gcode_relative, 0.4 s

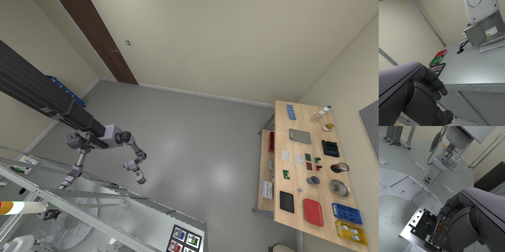R 637 -583 204, 0 0 -100, 90 -44 0, 22, tips 15 31 124, 22 68 125, 5 68 125, -12 43 56, -28 40 50. L 479 328 224, 25 6 -97, -93 -25 -26, 29, tips 15 -25 124, 22 -69 125, 5 -69 125, -13 -69 122, -33 -70 109. Base. Camera 779 941 1594, -53 -1 -85, 15 98 -11

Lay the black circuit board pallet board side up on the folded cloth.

T1 G91 G1 X0.0 Y0.0 Z0.0 A0.0 B0.0 C0.0 S6.9
T2 G91 G1 X0.0 Y0.0 Z0.0 A0.0 B0.0 C0.0 S28.3
M100 (base) -63.3 64.2 2.6
